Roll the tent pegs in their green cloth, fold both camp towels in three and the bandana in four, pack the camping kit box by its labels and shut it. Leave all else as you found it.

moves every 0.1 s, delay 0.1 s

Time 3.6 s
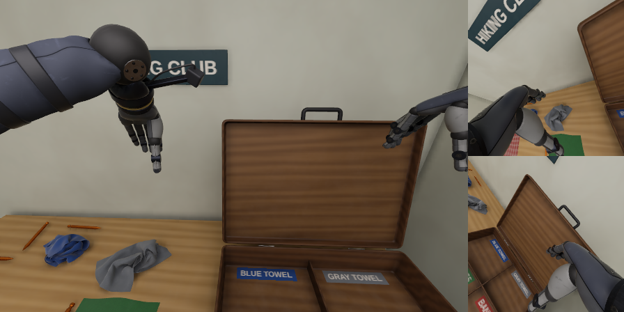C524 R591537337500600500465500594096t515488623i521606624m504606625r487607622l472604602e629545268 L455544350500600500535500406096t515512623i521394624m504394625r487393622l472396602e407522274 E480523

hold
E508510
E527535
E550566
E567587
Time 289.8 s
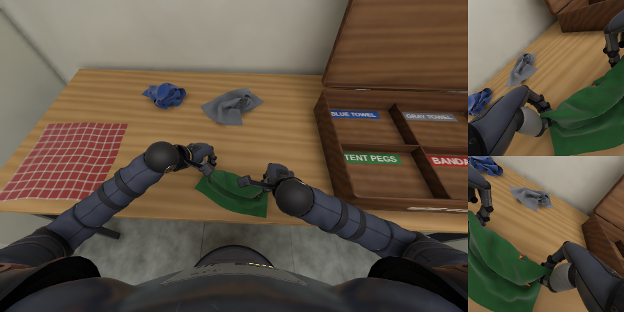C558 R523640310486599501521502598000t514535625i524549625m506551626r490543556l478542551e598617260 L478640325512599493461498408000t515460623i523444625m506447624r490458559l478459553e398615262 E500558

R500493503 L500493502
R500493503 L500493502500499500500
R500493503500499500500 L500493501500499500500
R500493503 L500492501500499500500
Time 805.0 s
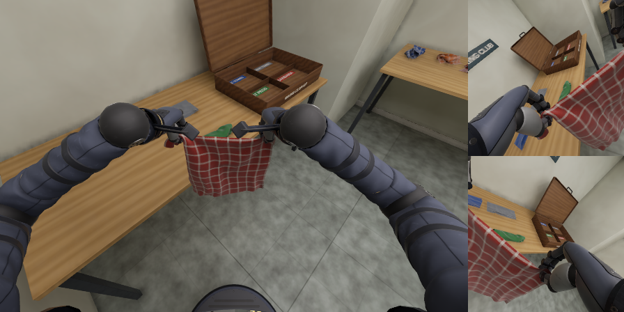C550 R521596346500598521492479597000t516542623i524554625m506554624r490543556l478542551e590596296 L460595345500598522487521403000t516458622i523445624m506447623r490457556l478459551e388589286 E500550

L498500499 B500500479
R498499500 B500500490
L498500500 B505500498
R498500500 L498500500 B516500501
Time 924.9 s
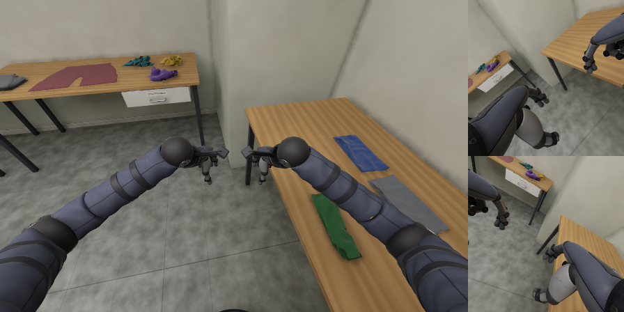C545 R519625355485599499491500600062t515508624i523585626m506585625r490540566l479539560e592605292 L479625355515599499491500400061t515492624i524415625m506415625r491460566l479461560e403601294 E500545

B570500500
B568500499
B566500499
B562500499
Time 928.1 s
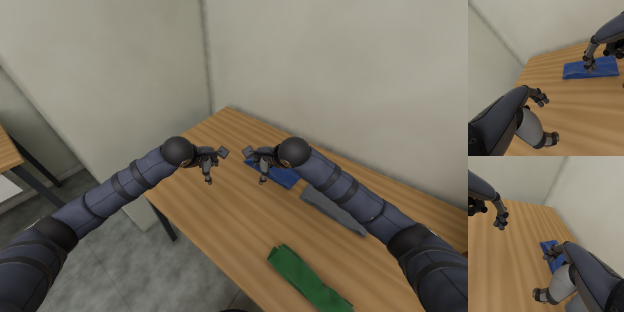C545 R520625355485599499492500600062t515508624i523585626m506585625r490540566l479539560e595605286 L480626355516599498490500401061t515492624i524415625m506415625r491460566l479461560e406601294 E500545

B517498419
B516499423
B515499426
B515499428
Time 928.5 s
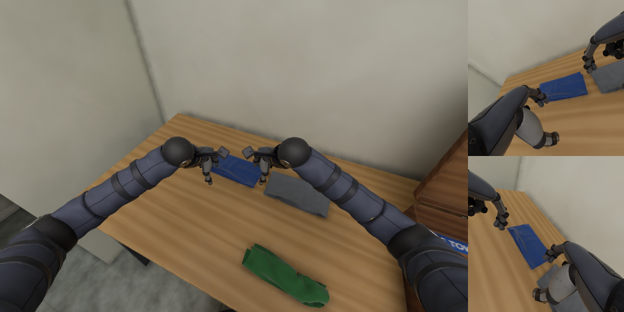C545 R520626354485599499492500600062t515508624i523585626m506585625r490540566l479539560e595605285 L479626355515599498490500400061t515492624i524415625m506415625r491460566l479461560e405601293 E500545

B514499432
B513499437
B512499443
R499499499 B511499449
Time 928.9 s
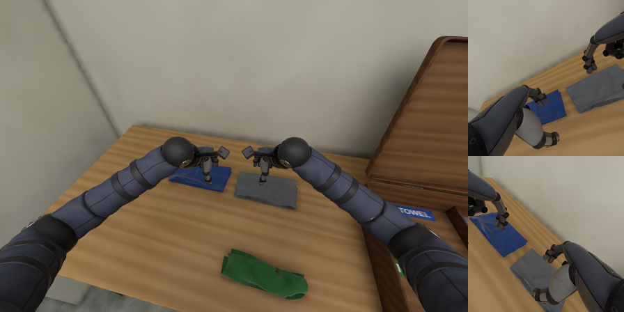C545 R520626355485599499492500600062t515508624i523585626m506585625r490540566l479539560e594605286 L479626355515599498490500400061t515492624i524415625m506415625r491460566l479461560e405601292 E500545

L499499499 B509499456
B508499462
R499500500 L498500499 B507499469
R499500500500499500500 L499500500 B505499476
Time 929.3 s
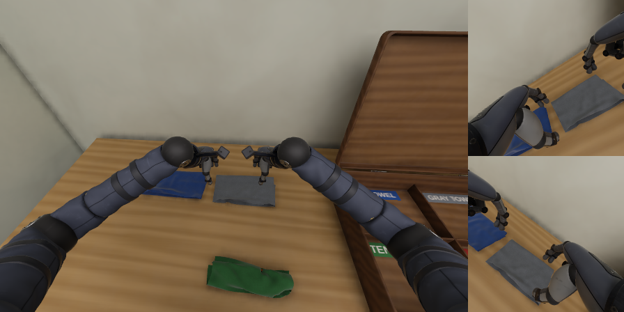C545 R519626355485599499492500600062t515508624i523585626m506585625r490540566l479539560e593605287 L479626355515599498490500400061t515492624i524415625m506415625r491460566l479461560e404601291 E500545

L499500500500499500500 B503499484
R499499500 B502499491
L499499499
hold
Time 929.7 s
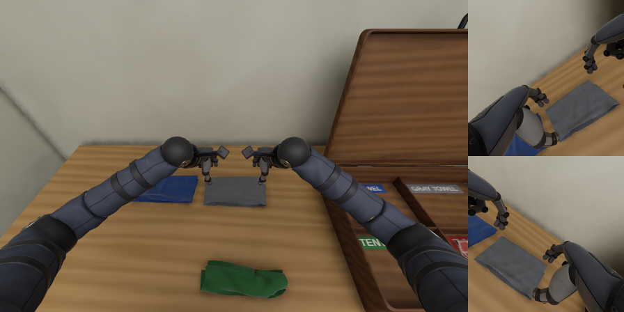C545 R519626355484599499491500600062t515508624i523585626m506585625r490540566l479539560e592605288 L479626355515599499491500400061t515492624i524415625m506415625r491460566l479461560e403601290 E500545

L499500500
hold
hold
R500510508t500497500i500504500m500503500 L500510508t500503500i500497500m500497500 B500500500
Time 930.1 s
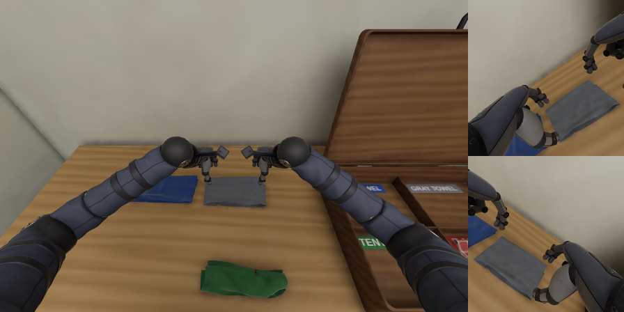C545 R519626355485599499491500600062t515508624i523585626m506585625r490540566l479539560e592605288 L479626355515599499491500400061t515492624i524415625m506415625r491460566l479461560e403601290 E500545

R500520517499501500500t500494500i500507500m500506500 L499520516499499500500t500506500i500494500m500494500
R500525520 L499525519
R500524520499502500500 L499524520499499500500
R501524519 L499523519
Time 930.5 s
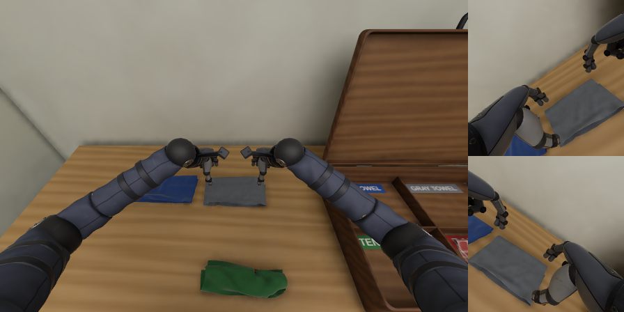C545 R519634362485599497493502600073t515503624i523591626m506591625r490540566l479539560e589607289 L479634361515599497492498400072t515497624i524409625m506410625r491460566l479461560e406603290 E500545

R501523519500501500500 L500523518500498500500m500499500
R500524519500501500500 L500524518
R500524519500502500500 L500524518500499500500
R500526516 L499525515
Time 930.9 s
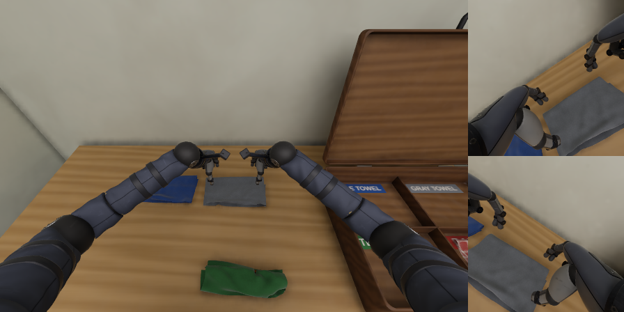C545 R519645370485599497495503600074t515502624i523591626m506591625r490540566l479539560e584608290 L478645370515599497494497400074t515498624i524409625m506409625r491460566l479461560e411605292 E500545

R500527512 L500527512
R500528510 L500528511
R500528510 L500528510
R501529507 L500529506e508504500
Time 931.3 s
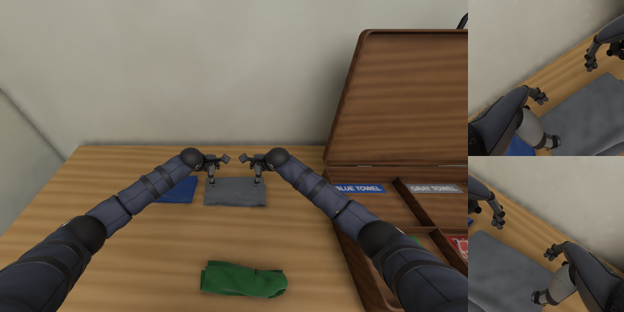C545 R519657376484599497495503600074t515502624i523591626m506591625r490540566l479539560e579610291 L478657376515599496494497400074t515498624i524409625m506409625r491460566l479461560e416608292 E500545

R500528502 L500528502
R500517499 L499517500
R500506499 L500506499
hold
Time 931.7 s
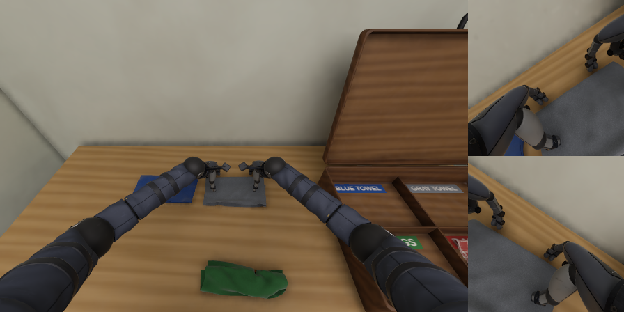C545 R519666377484599497495502600074t515502624i523591626m506591625r490540566l479539560e577612289 L478666376515599497494497400074t515498624i524409625m506409625r491460566l479461560e418609291 E500545

hold
hold
hold
R500504500 L500504500
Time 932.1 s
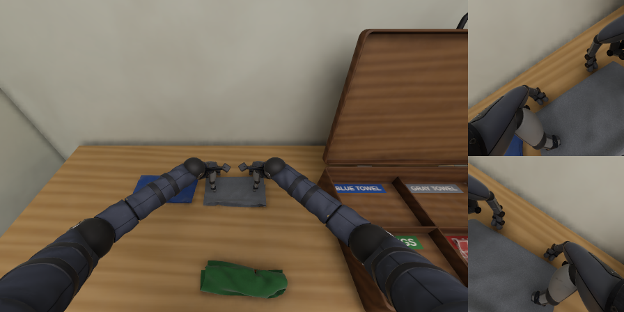C545 R519666377484599497496502600074t515502624i523591626m506591625r490540566l479539560e577612289 L478666376515599497494498400074t515498624i524409625m506409625r491460566l479461560e418609291 E500545

R500508500 L500508500
R500506499 L500506499
hold
hold
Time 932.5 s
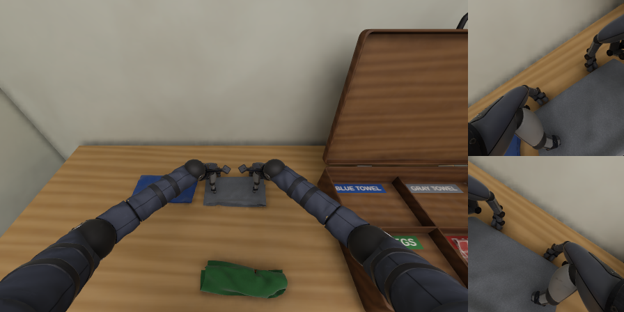C545 R519668377484599497496502600074t515502624i523591626m507591625r490540566l479539560e576613289 L478668376515599497494498400074t515498624i524409625m506409625r491460566l479461560e419610291 E500545

R500501500 L500501500
hold
Rt500505500i500497500m500496500 Lt500495500i500505500m500504500
R500501497t500506500i500496500m500495500 L500500497t500494500m500505500
R500500495i500496500e506499499 L500500495i500504500m500505500
R501500496t500501500i500501500m500499500 L499500496t500496500i500502500m500502500
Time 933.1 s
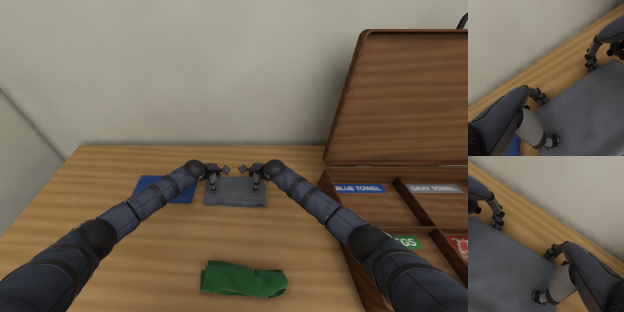C545 R519668376485599497496502600067t515507624i523588626m507589625r490540566l479539560e577613289 L478668376515599497494498400065t515493624i524413625m506412625r491460566l479461560e418610290 E500545

Rt500506500i500498500m500497500r500500499l500500499 Lt500491500i500505500m500504500r500500498l500500498
R500500500t500512500i500495500m500495500r500500497l500500497 Lt501486499i500508500m500507500r500500497
Rt500515499i500492500m499492500l501500497 Lt500489500l500500497
R500500499t500512499i500492500m499492500r500500497 Lt500493500i500506500m500506500r500500497
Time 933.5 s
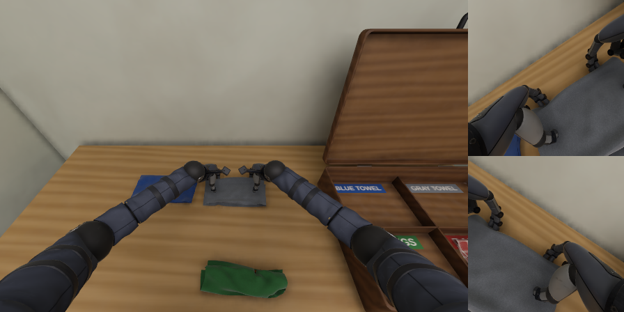C545 R519668376485599497496502600054t515516624i523585626m507585625r490540564l479539558e578612289 L478668375515599497494498400048t516482624i524420625m506418625r491460564l479461558e418610290 E500545

R500500497t501511498i500492499m500491499r500500497l501501497 L500500497t500493499i500507499m500507499r500500497l501500498
R501500495t500507499i500493499m500493499 L500500495t500496499l501499498
R500500496t500503500m500495500r500500497l500500498 L500500496t500498500m500504500r499500497l500499498
Rt500499500i500497500r500500497l500500498 L500499498t500501501i500501501r499499498l500500498
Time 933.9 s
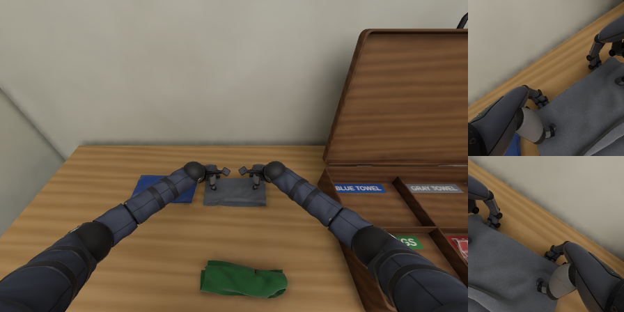C545 R519668374485599497496502600032t516528623i523575625m506574624r491540561l479540555e579613288 L478668374515599497494498400033t516475623i524427624m506425624r491460561l479460555e417611289 E500545

Rt500497501r499501498 Lt500502501l500500499
R500500500m500499500l500501500 Li500501500r500499501l500500501
Rr499501501 Li500502500m500501500r500499502l500500502
Rr500501502l500500502 Lr500500503
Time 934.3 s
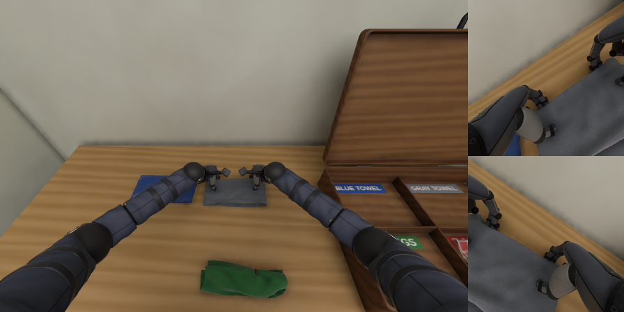C545 R519668374484599497496502600033t516525624i523573625m506572625r490541559l479541554e578613288 L478668373515599497494498400034t515476624i524429625m506427625r490459560l478460555e417611289 E500545

Rt500499500r500500503l500499502 Ll501501502
R501500500r500500503l500499503 Lr500500502
Lr500500502l500500502
Rt500499500r500500502
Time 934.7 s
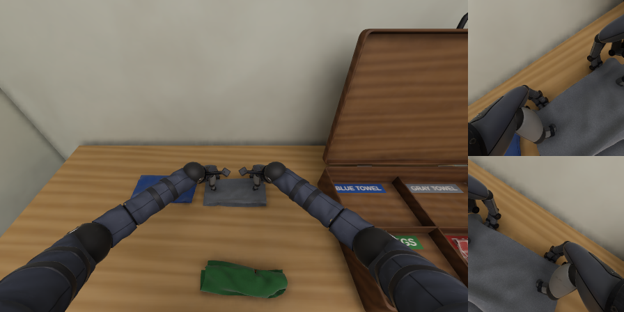C545 R519668374484599497496502600033t515524624i523573625m506572625r490541563l478540557e579613288 L478668373515599497494498400033t515477624i524429625m506427625r490459563l479460557e417611289 E500545

Rl501500501 Ll500500501
Lr500500501
R500500498m500500501r500500501 L500500499m500501501
R500500496t500498501i500501501l500500501 L500500496t500501500i500499500m500500501r500500501l500500501
R500499495t500497500m500501500r500500502l500500502 L499500495t500503500i500498500r500500501
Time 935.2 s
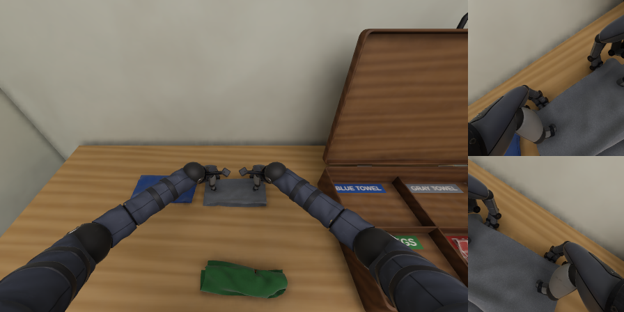C545 R519668373484599497496502600035t515523624i523573625m506573625r490541564l479540558e579613287 L478668373515599497494498400033t515477624i524429625m506428625r490459564l478461558e417611289 E500545

R500500496t500497500 Li500498500m500499500r500500502
L500500499l501500501
Li500499500
hold
Rt500504500i500494499m500497500 Lt500496500i500504500m500504500
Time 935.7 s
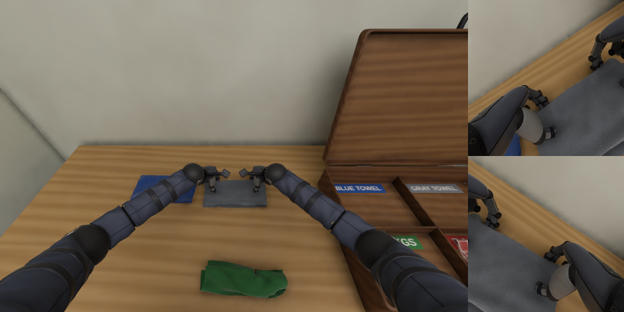C545 R519668372484599497496502600038t515520624i523574626m506573625r490541566l479540560e579613287 L478668372515599497494498400037t515479624i524427625m506427625r490459566l479461560e416611288 E500545

R501500497m500496500 L500500497t500495500i500505500m500505500
R501500495t500504501i500495500 L500500494i500505500m500505500
R500500496t500501500i501500500m501500500 Lt500496499m500502499r500500499
Rt500507499i500497500m500497500r500500499l500500499 Lt500490498i500505499m500505498r500500497l500500497
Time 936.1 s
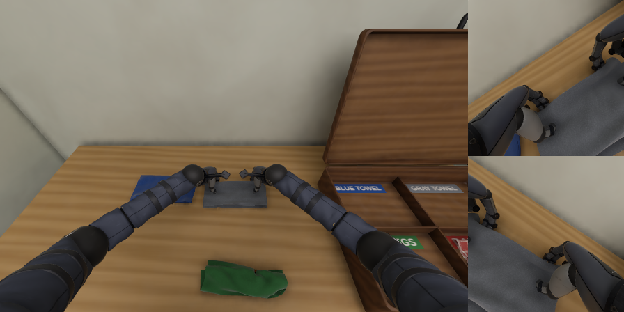C545 R520668371485599497496502600030t515524625i524568625m506570625r490541566l479540560e580614286 L478668371515599497494498400027t515474624i524432625m506432625r490459566l479461560e415612287 E500545

Rt501513497i499494499m500494499r500500497l500500497 Lt501486497i499507498m500506498
Rt501513496i499493498m499493498l501500497 Lr500500497
Rt501510498i499494499m500494499r500500497 Lt500495499m500503500r500500497l501500498
Rt500502500i500498500m500498500r500500497l501501498 Lt499501501i500500501r500500497l501499498
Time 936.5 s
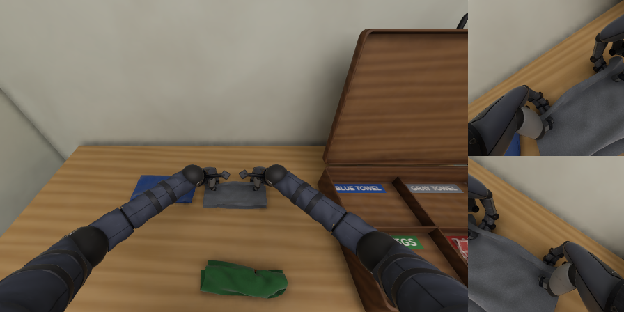C545 R520668371485599497496502600010t516538621i523561624m506563623r490541563l479540557e580614286 L478668371515599497494498400008t516462622i523439624m506438623r490459562l479461556e415611287 E500545

Rt499497502m500500501l501500498 Lt499504501m500500501r500500497l501499498
Rr500500497l500500498 Lr500500497l500500498
Rt499496501r500501498l500500498 Lt500503501i501500500r500499498l499500498
Rr500501499l500501499 Lt500503501r500499500l499500500
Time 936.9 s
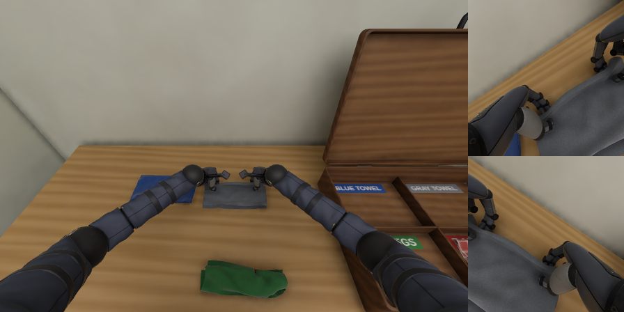C545 R520668371485599497496502600013t515534623i523561624m506563624r490541559l479540554e580614286 L478668371515599497494498400013t515466623i523438625m506438624r490459559l478460553e415612287 E500545

Rt500497501i501500501r500500501l500500501 Li500499500r500500502l500500502
Rr500500502l500500502 Lt500502501r500500503
R500500498t500502500i500499500m500499500r500500503l500499502 L501499498t500498500i500501500m500501500l501501502
R500500495t500508498i499496499m500496499r500500501 L500499496t501493498i500504499m500503499r499500500l501500500
R501500495t501512496i499494498m500494498r500501498l500501498 L499500495t501488496i499506498m500506498r499499498l500499498
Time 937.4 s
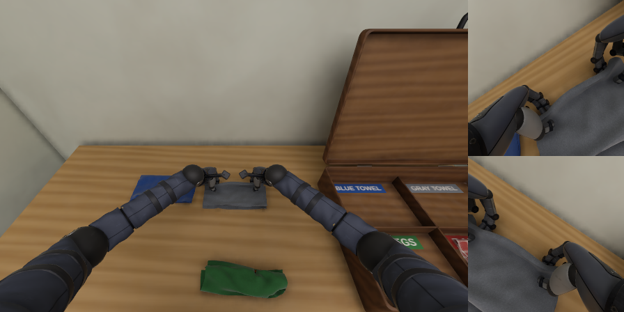C545 R520668370484599497496502600013t515534624i524561625m506562624r490541562l478540556e581614285 L478668370515599497494498400013t515466624i523438625m506438624r490459562l479460556e415612287 E500545

Rt501510497l501501498 Li499505499r500500497l500499498
Ri500496499m500497499r499500497l501501498 L500500499r500499497l500499498
Rt500504499i500498500m500498500r499501497l500501498 Lr500499497l500499498
Rt500502500 Lt500495499i500503499m500503499l500499498
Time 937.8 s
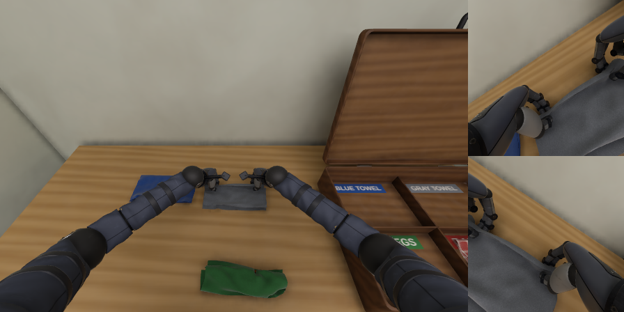C545 R520668370484599497496502600002t516541622i523557624m506558623r490542559l479541553e581614285 L478668369515599497494498400002t516459621i523442624m506442623r490458559l478459553e414612287 E500545

Rt500501500m500499500r500501498l500501498 Lr500499498
R500499499t500499500i500499500m500499500 Lt500496499l500500499
R500496500t500496501i500502501m500502501r500500501l501499501 L500497500t500501500i500499500m500499500r500500501l501501501
R500494500t499490502i500508501m500507501l501498503 L500494500t500509501i500493501m500493501l501502504
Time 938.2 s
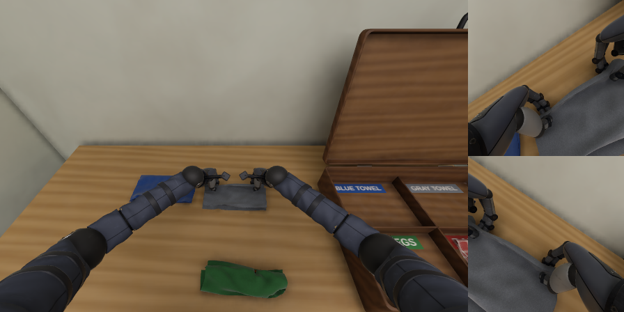C545 R520668370484599497496502600004t516539622i523557625m506558624r490543557l478542551e581614285 L478668369515599497494498400002t516460622i523442624m506442623r490457557l478459552e414612287 E500545

R500494497501500500500t499485502i500513501m500511501r500497506l501497506 L500493497501500500500t499516503i501488502m500488502r500503506l500501505
R499496493502500500500t500487501m500510501r500498507l500499506 L500495493502500500500t499515502r500502508l500501503
R499497494r500499506l500499504 L500498494502500500500r500501506l500500502
R500498497501500500500t500497500 Li500498500l500500502
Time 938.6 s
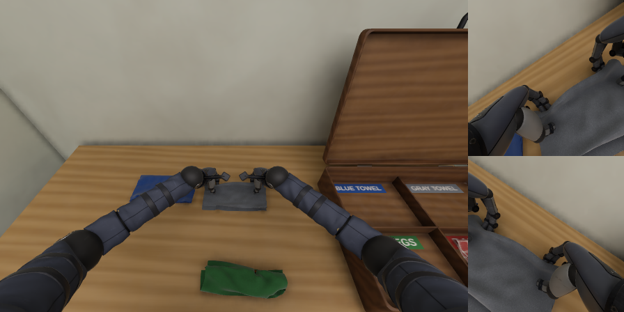C545 R519666368484599499496500600031t515524624i523570626m506570625r490540564l479539558e583615284 L478666367515599499494500400030t515475624i524431626m506431625r490460565l478460556e413612285 E500545

Rr500500502l500500501 Lm500499500r500500502
Lr500500501l500500502
hold
R500500500 Ll501500501
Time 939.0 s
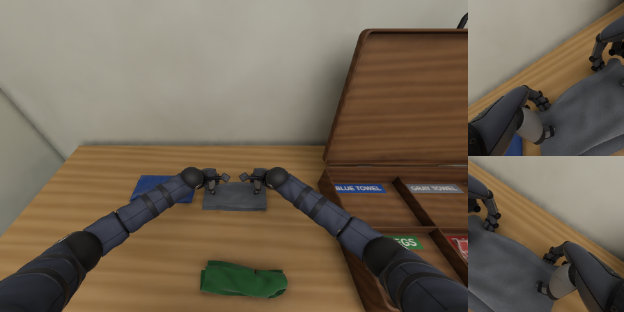C545 R520666367484599499496500600032t515523624i523570626m506571625r490540566l478539559e583615283 L478666367515599499494500400032t515477624i524430626m506430625r490460566l478460559e413612285 E500545

R500502500 L500502499l501501501
R500508499501500500500 L500507499501500500500
R500510498502500500500 L500509498502500500500
R500506499 L501505499
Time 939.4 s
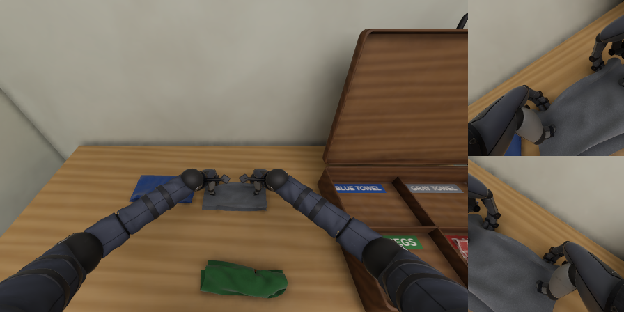C545 R520668367484599501496499600032t515523624i523570626m506570625r490540566l478539559e583616282 L478668367515599500494501400032t515477624i524430626m506430625r490460566l479461560e413613284 E500545

hold
L500501500
R500501500
hold
hold
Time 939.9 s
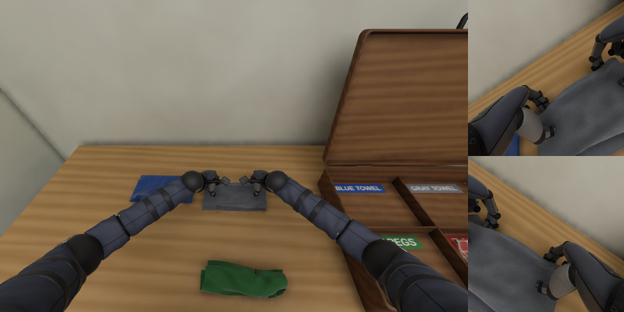C545 R520668367484599501496498600032t515523624i523570626m506571625r490540566l478539559e583616282 L478668367515599501494502400032t515477624i524430626m506430625r490460566l479461560e413614284 E500545

R500501498t500505500i500495500m500495500 L500501497t500496500i500505499m500505500
R500501496 L500501496
Rt500502500i500498500m500499500 L500501497t500496500i500504500
Rt501507499i500496499m500496499r500500499l501500499 Lt501497500m500501500
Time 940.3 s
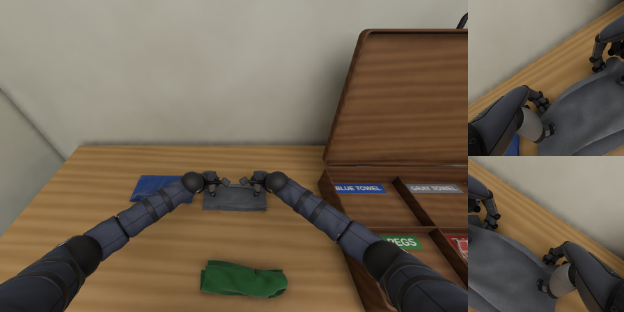C545 R520668367484599501496498600024t515527624i523566626m506567626r490540566l478539559e583616282 L478668366515599501494502400024t515473624i524434625m506434625r490460566l479461560e413614283 E500545

Rt501512497i499493498m500494498r500500497l501500497 Lt501491498i499504499m500504499r500500497l500500498
R500501500t501513497i499492498m500493498 Lt501486496i499507498m500506498l501500497
Rr500500497l501500497 Lt501488497m500506498r500500497
Rt500501500i500499500r500500497 Lt501494499r500500497l501499497
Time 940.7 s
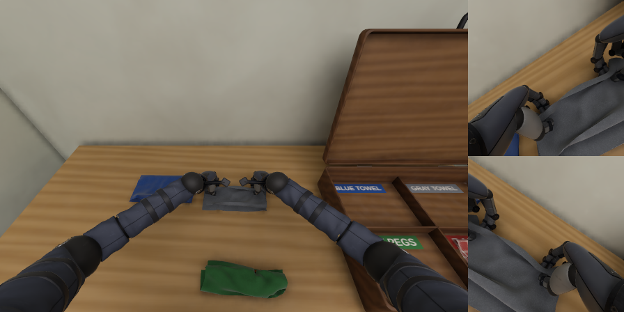C545 R520669366484599501496498600006t516539622i523559624m506561624r490540563l479539556e583616281 L478669366515599501494502400007t516462621i523440624m506439623r490460563l479461557e412614283 E500545

R500500498t500502500i500498500m500497499l501501498 L499500499t500496500i500503500m500503500r500500497
R500500496t500505499i500497499m500496499r500500497l500500498 L499500496t500496499m500503500r500500497l500500498
R501501496i500496499m500496499l500500498 L500500496t500495498i500504499m499504499r500500497l500500498
Rt501506498i500496499m500496499r500501497l500500498 Lt500495498i499505499m499505499l500500498
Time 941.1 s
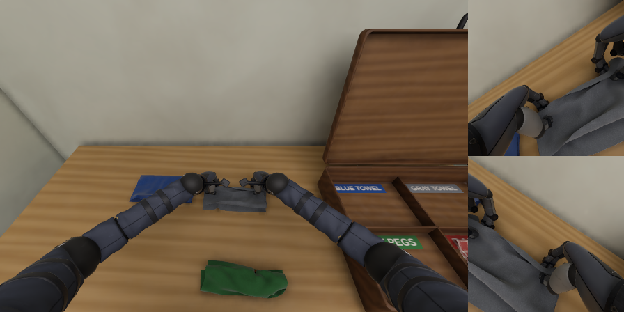C545 R520669365484599501496498600003t516540622i523558624m506560624r490540559l479539553e584617281 L478668365515599501494502400003t516460622i523441624m506441624r490460560l479460554e412614283 E500545

R500501499i500496499m500496499l500501498 L500501499r500499497l500499498
Rr500501498 Ll500499498
Ri499496499m499495498r500501498l500501499 Lt501494499
Rt500506498l500501499 Li500504499r499499499l500499499
Rr499501499 Lt501493498m500504499
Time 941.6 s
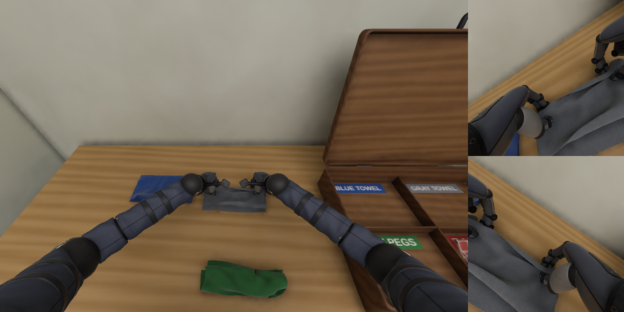C545 R520669365484599501496498600003t516540622i523557624m506559624r490542556l478541551e584617281 L478668365515599501494502400002t516460622i523443624m506442624r490459556l478459551e412614283 E500545

R500501499i499495499r499502499l500501500 Li499505499r499498499
L500501499m500505498
Lt500493497
Li500505498m500505498
hold
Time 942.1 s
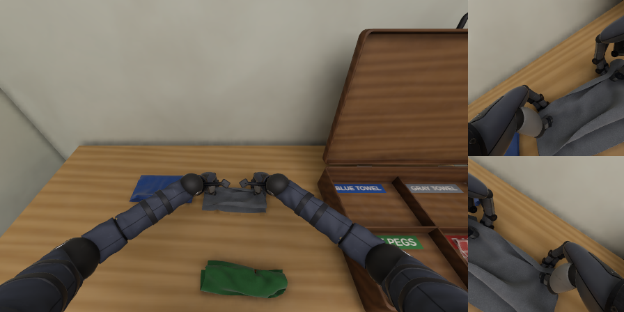C545 R520668365484599501496498600003t516540622i523556625m506559624r490543556l478542551e584617280 L478668364515599501494502400002t516460622i523443624m506443624r490457556l478458551e412614282 E500545

R500499500m500495499 L500499500
R500493499499499500500 L500494499499499500500t501492498
R499488498499498500500t501507498 L501488499
R499485497499499500500t501508498i500495498 L501484498499499500500e496494504
R500485496m500496498 L501484496i499505499m500505498e494493503
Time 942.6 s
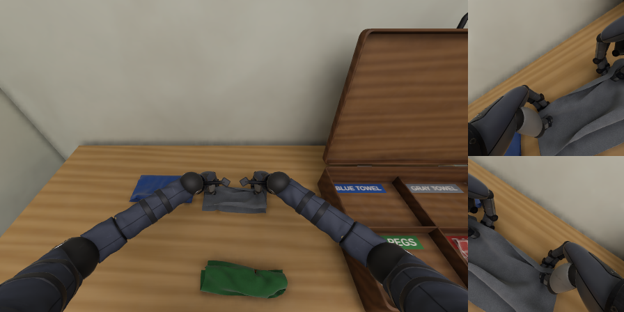C545 R519665364484599500494499600002t516540622i523556625m506557624r490543556l478542551e585616281 L478665364515599500495501400001t516460623i524443624m506443624r490457556l478458551e411613283 E500545

R500485495 L500485496t500492497
R500486495 L500486496
R500486495499500500500t500508497m500495498 L500486496499501500500t500491497i499506498
R500486495i499494498 L500487495
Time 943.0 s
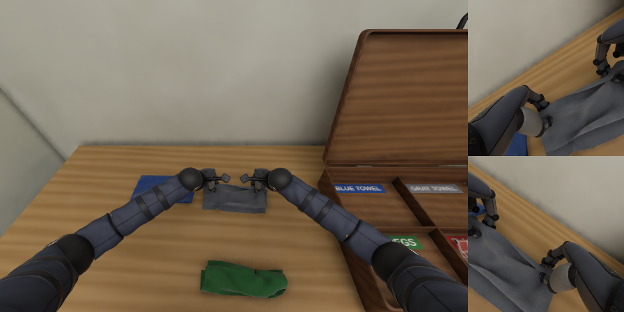C545 R519659362484599499494500600002t516540623i524556624m506557625r490543556l478542551e587615281 L478659362515599500496500400001t516460623i524444625m506443624r490457556l478458551e409611284 E500545

R500487495500501500500 L500487495
R500487495 L500486495m499505498
R500487495t500509497 L500486495
R500486495 L500486496500501500500
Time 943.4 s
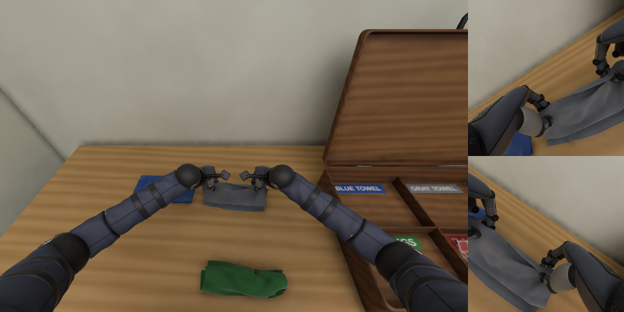C545 R519653360484599499495500600002t516540623i524556625m506558625r490543556l478542551e589614281 L478653360515599499495500400001t516460623i524444625m506443624r490457556l478458551e407610284 E500545

R500484495e505494504 L500485496
R499483496 L500484496
R500483496m499494497 L500483496
R500483496 L500483496
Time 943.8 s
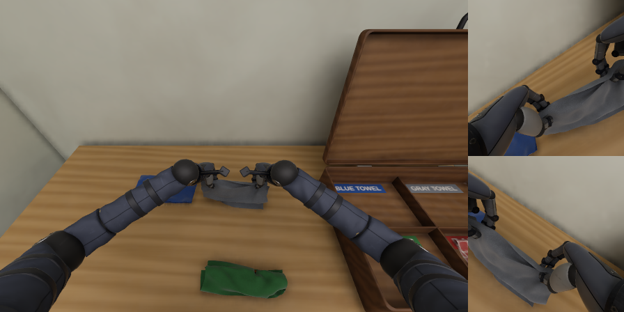C545 R519646358484599499495500600002t516540623i524556625m506558625r490543556l478542551e590612282 L478646358515599499494500400001t516460623i524444625m506443624r490457556l478458551e405608284 E500545

R500483497 L500483496
R500486497 L500485497
R500493498
hold
